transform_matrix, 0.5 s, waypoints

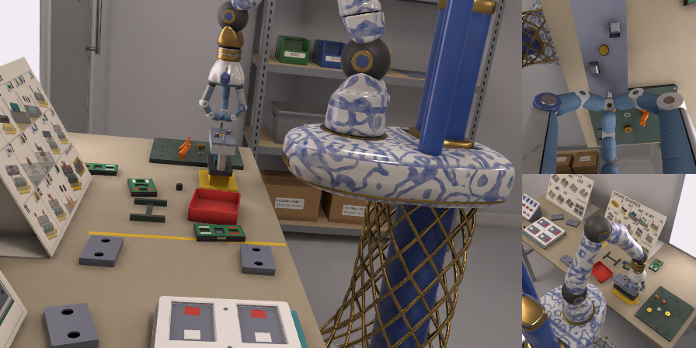R 353 -140 131, 0 1 -100, 76 -65 0, 14, tips 0 -15 132, 13 7 133, -13 7 133. Base. Camera 570 1261 426, -22 -93 -29, -97 20 12
matrix: 0.655 0.756 0.004 0.353 0.756 -0.655 0.006 -0.140 0.007 -0.001 -1.000 0.131; gripper: 0.014; thumb: 0.000 -0.015 0.132; index: 0.013 0.007 0.133; middle: -0.013 0.007 0.133
base: 0.000 0.000 0.000

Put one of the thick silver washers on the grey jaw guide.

matrix: 0.653 0.757 0.004 0.353 0.757 -0.653 0.006 -0.140 0.007 0.000 -1.000 0.121; gripper: 0.000; thumb: 0.000 -0.012 0.130; index: 0.009 0.005 0.130; middle: -0.008 0.004 0.130
